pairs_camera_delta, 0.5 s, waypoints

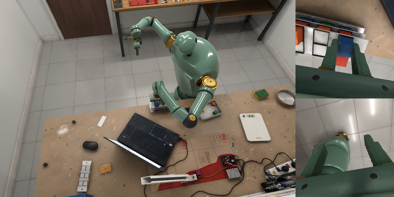R -95 -413 1582, 0 53 85, -16 -84 52, 68. L 69 39 1355, 0 54 84, -99 14 -9, 24. Base. Camera 2036, 0 -53 -85

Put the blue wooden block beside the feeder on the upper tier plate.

R: position x=+0 y=+0 z=+0 | L: position x=+0 y=+1 z=+8 rotation rx=-0.1 ry=+0.0 rz=+0.0 grip=-24 | base forward=+0 left=+0 turn_left=+0.0
